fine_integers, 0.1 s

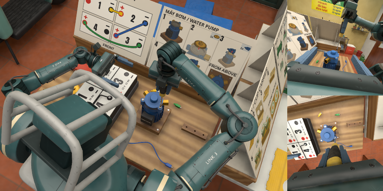R 437 -62 314, 1 0 -100, 5 -100 0, 29. L 466 128 244, 0 -100 0, -100 0 0, 110. Base. Camera -98 -231 1163, 48 22 -85, 47 -88 3
43702,-6228,31384,-31396,-855,-219,2883,46574,12837,24411,12109,-12084,12096,11000,0,0,0

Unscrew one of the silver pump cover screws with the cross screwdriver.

43785,-6302,31384,-31326,-2086,-25,6,46616,12824,24386,12113,-12097,12090,11000,-3,0,0
